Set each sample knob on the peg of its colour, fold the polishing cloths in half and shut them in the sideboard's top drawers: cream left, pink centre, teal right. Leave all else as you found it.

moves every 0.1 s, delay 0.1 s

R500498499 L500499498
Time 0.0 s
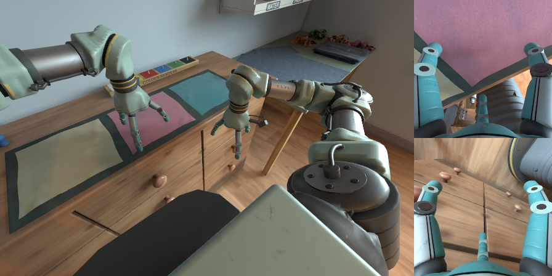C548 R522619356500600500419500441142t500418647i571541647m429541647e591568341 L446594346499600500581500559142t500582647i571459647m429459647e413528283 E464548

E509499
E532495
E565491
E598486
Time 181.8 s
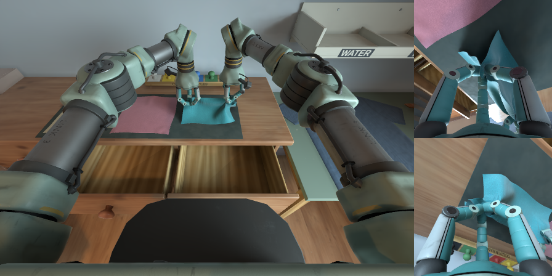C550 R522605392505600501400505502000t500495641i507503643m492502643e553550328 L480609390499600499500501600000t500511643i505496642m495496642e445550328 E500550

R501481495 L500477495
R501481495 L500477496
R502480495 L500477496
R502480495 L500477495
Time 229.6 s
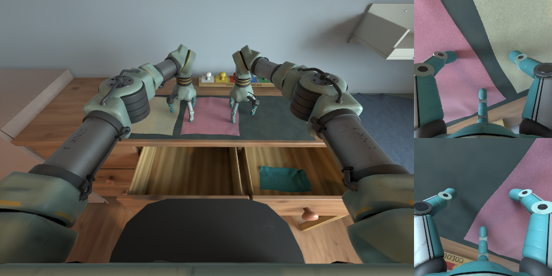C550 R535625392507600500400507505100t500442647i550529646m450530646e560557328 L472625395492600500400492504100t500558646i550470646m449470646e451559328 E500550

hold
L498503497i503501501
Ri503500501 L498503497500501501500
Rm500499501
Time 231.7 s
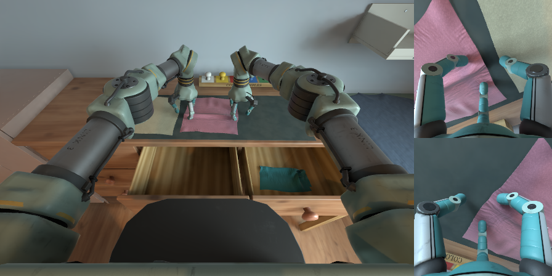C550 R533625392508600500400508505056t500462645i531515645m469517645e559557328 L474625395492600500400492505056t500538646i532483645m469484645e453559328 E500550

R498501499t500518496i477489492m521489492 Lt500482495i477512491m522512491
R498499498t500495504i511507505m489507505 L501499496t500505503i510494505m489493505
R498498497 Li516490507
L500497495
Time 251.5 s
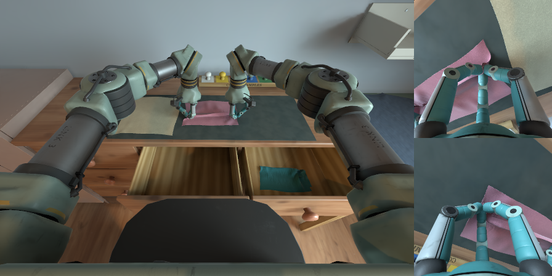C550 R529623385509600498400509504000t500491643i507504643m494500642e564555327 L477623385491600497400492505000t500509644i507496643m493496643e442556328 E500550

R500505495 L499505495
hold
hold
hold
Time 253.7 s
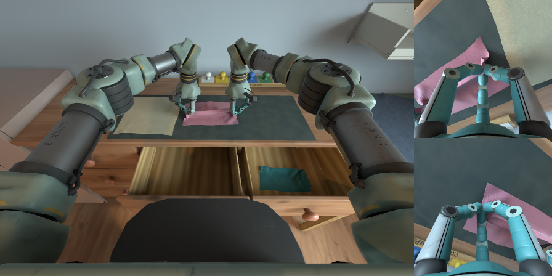C550 R530617387509600498400509504000t500491643i507504643m494500642e563551327 L477616387492600497400492505000t500509644i507496643m493496643e442553328 E500550

R500469500501501501500 L499470500501500498500
R500469499501501501500 L499470499
R500470497501500502500 L498470498
R500470496 L498470496501500499500
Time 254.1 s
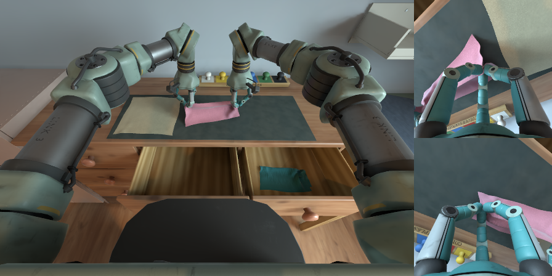C550 R530607387507600499400508505000t500491643i507504643m494500642e563545327 L477607388494600498400494505000t500509644i507496643m493496643e442547328 E500550

R500470494501500502500 L498470494
R498471491 L498471491500500498500
R497472488 L497472488
R497475487500500501500 L497475486500500498500
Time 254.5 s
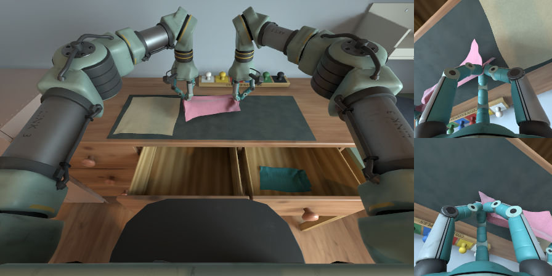C550 R529598386505600500400505504000t500491643i507504643m494500642e565540326 L476598387495600499400495505000t500509644i507496643m493496643e439541327 E500550

R498478487 L497478486
R498483489500500501500 L497483489
R499488492 L498488491
hold
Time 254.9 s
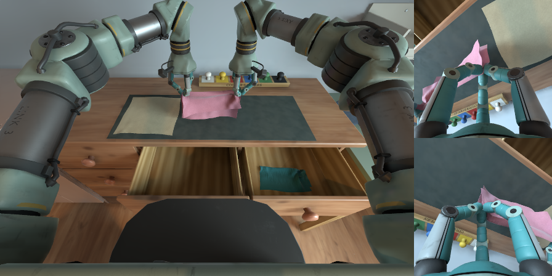C550 R529591383505600500400505504000t500491643i507504643m494500642e568535325 L476591383496600499400496505000t500509644i507496643m493496643e435537327 E500550

R500496497
L500498498
hold
hold
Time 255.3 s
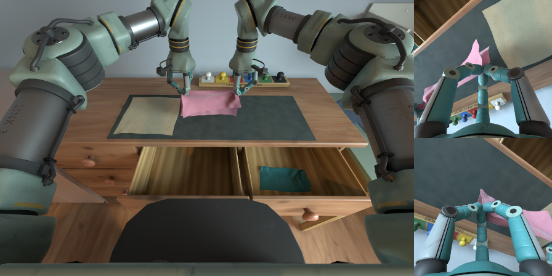C550 R528589382504600500400504505000t500491643i507504643m494500642e569534325 L475589382496600499400497505000t500509644i507496643m493496643e434536326 E500550

hold
hold
hold
hold
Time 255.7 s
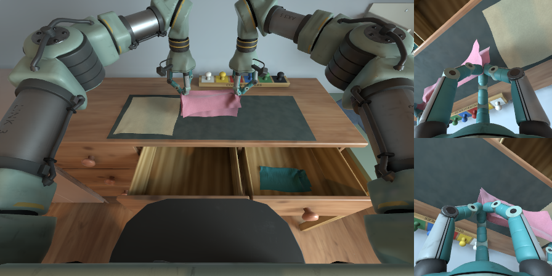C550 R528589382504600500400504505000t500491643i507504643m494500642e569534325 L475589382496600499400496505000t500509644i507496643m493496643e434536326 E500550

hold
hold
hold
hold
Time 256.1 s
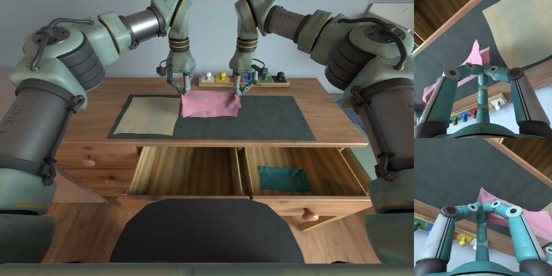C550 R528589382504600500400504505000t500491643i507504643m494500642e569534325 L475589382496600499400496505000t500509644i507496643m493496643e434536326 E500550

hold
hold
hold
hold
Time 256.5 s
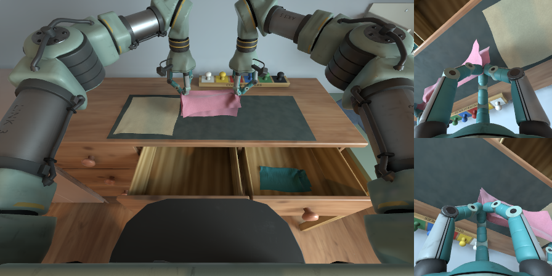C550 R528589382504600500400504505000t500491643i507504643m494500642e569534325 L476589382496600499400496505000t500509644i507496643m493496643e434536326 E500550

hold
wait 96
R499498495 L498499494
R497498490 L496499490
R493498481 L493499481500499499500
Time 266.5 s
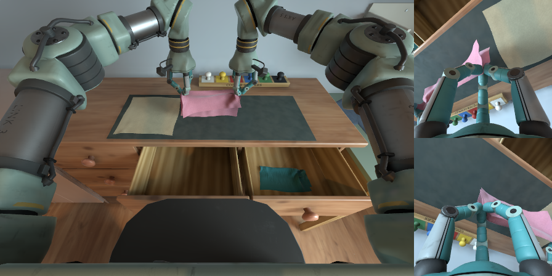C550 R528589382504600500400504504000t500491643i507504643m494500642e569534325 L475589382496600499400496505000t500509644i507496643m493496643e433536326 E500550

R489498473499499501500 L490498474499499499500
R486498465 L486498466
R484498459 L483498460498499500500
R483498456499499500500 L482497457
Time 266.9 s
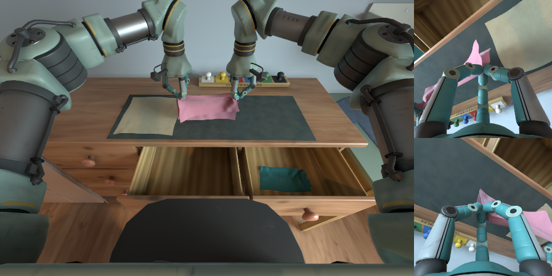C550 R525589374504600499400504504000t500491643i507504643m494500642e573534324 L472589374497600499400497504000t500509644i507496643m493496643e425536325 E500550

R482497455498499500500 L482497455e464506490
R482497455 L482498455498499500500
R481497455 L482498455
R482497455498499500500 L482498456498499500500
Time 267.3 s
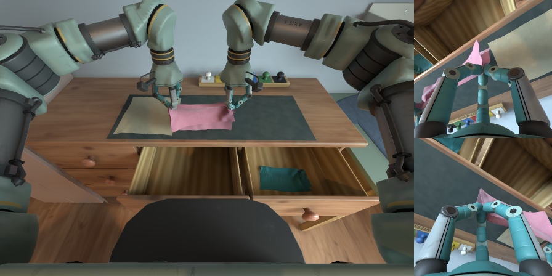C550 R519588360504600498400504503000t500491643i507504643m494500642e577534323 L466589360497600497400497503000t500509644i507496643m493496643e412537321 E500550

R483497456 L482498455498499500500
R483498455498499501500e497510503 L483500455498499500500
R483502456498499501500e497511503 L483502455498499500500
R484508457498499501500e493517505 L484508458498499500500
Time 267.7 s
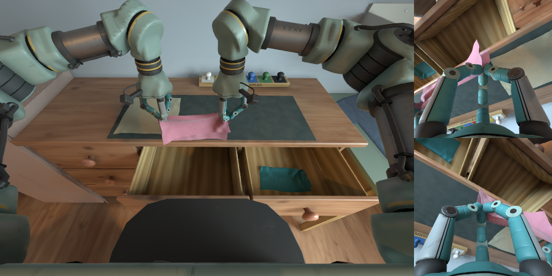C550 R513588346503600497400504502000t500491643i507504643m494500642e578535323 L461589346497600496400497502000t500509644i507496643m493496643e401538317 E500550

R485516459497499500500e493519505 L485515461497499500500
R487525465496499500500 L488524466496499500500
R490533471496500500500 L490532472496499500500
R493539478495500500500 L493538479495500500500
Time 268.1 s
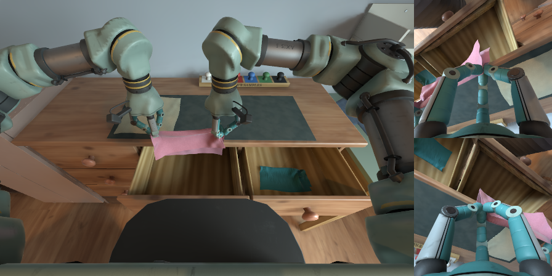C550 R508594333503600494400503501000t500491643i507504643m494500642e576541325 L456594334497600493400498501000t500509644i507496643m493496643e393543313 E500550

R495543484495500500500 L496542484495500500500
R497544487495500501500 L498544487495500500500
R498545489496500501500 L498545488496500500500
R499545489496500501500 L498545490496500500500
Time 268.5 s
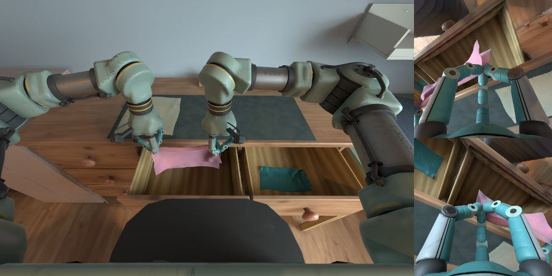C550 R506608328503599489400503500000t500491643i507504643m494500642e575551326 L454608329497599487400498501000t500509644i507496643m493496643e391552312 E500550

R499545489496500500500 L498545490496500500500
R499545490496500500500 L499545490496500500500
R499545490496500500500 L499545490496500500500i481510487
R500545490496500500500 L500545489496500500500
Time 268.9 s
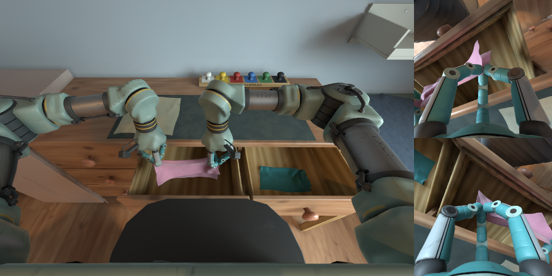C550 R506623325503599484400503500000t500491643i507504643m494500642e574562325 L454623326497598483400498501000t500509644i507496643m493496643e390562311 E500550

R500545490497500500500 L500545490496500500500
R500545490497500500500 L501545490497500500500
R500545490497500500500 L500545490497500500500
R501542490497500500500 L500542490497500500500
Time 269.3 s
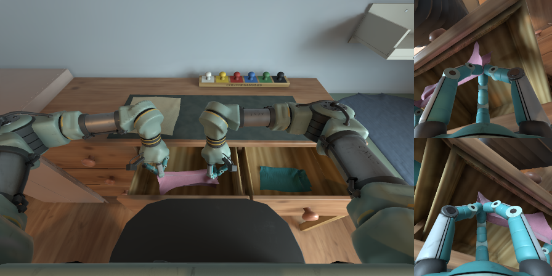C550 R506638322503598480400503500000t500491643i507504643m494500642e573573324 L453638323497598479400498501000t500509644i507496643m493496643e390571309 E500550

R501537492497500501500 L500537491497500500500
R501528494 L500528493
R501519495498500500500 L501519495
R501510497499500500500 L501510497
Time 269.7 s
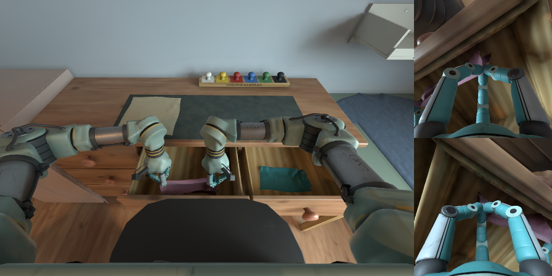C550 R506650320503597476400503500000t500491643i507504643m494500642e573582321 L453650320497597475400498501000t500509644i507496643m493496643e391579307 E500550

hold
hold
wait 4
R501499500 L501498501
hold
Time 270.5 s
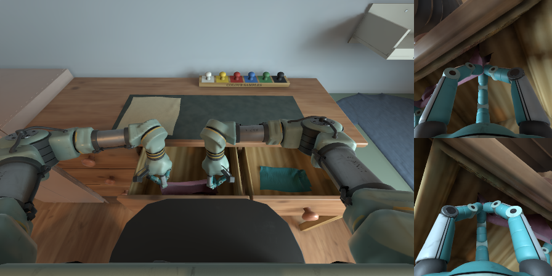C550 R506652319503597476400503500000t500491643i507504643m494500642e573584321 L453652320497597475400498501000t500509644i507496643m493496643e392581307 E500550

hold
hold
hold
R501498499
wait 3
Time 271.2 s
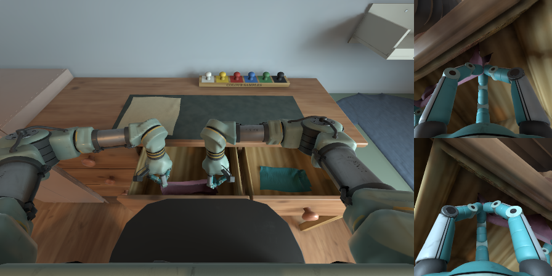C550 R506652320503597476400503500000t500492643i507504643m494500642e573584321 L453652320497597475400498501000t500509644i507496643m493496643e392581307 E500550

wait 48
R501501499 L501500499
R501503499 L501503498
R501508500 L501507498499500501500
R501512501501500500500 L500511498
R501515505502500500500 L500514501501500501500
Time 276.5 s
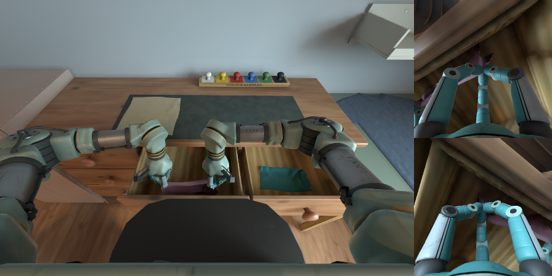C550 R506653320503597476400503500000t500492643i507504643m494500642e573584320 L453653320497597475400498501000t500509644i507496643m493496643e392581307 E500550

R501516508504500500500 L500516505504500500500
R501516511506500500500 L500516509506500500500
R502516513507500500500 L500515513507500500500
R501515515508500500500 L500514514507500500500
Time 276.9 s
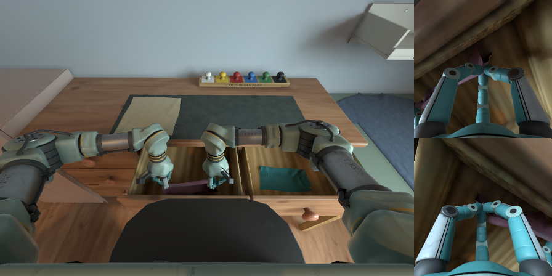C550 R506658322503598479400503500000t500491643i507504643m494500642e572587319 L453658322497597478400497501000t500509644i507496643m493496643e393584307 E500550

R501515516508500500500 L501515515507500500500
R501515516507500500500 L501515515507500500500
R501515516507500500500 L501515516508500500500
R501515515507500500500 L500514516508500500500
